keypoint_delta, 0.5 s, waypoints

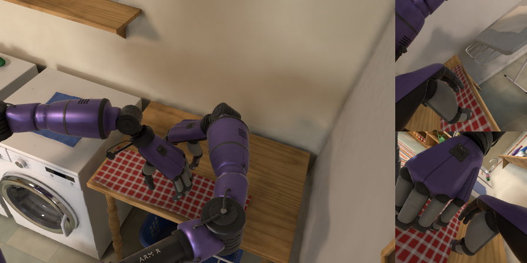R 34 1133 953, 0 100 0, -93 1 36, 80, tips 26 28 218, 37 135 220, 7 135 220, -22 136 212, -48 139 191. L -28 1131 796, 1 100 0, -93 1 36, 80, tips 26 -29 218, 37 -135 220, 7 -135 219, -22 -136 213, -48 -140 192. Camera 1222, 7 70 71, 100 -9 0

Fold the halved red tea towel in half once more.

R500563500497501501505501498t500500500r500500500l500500500 L501565500m500500500r500500500l500500500
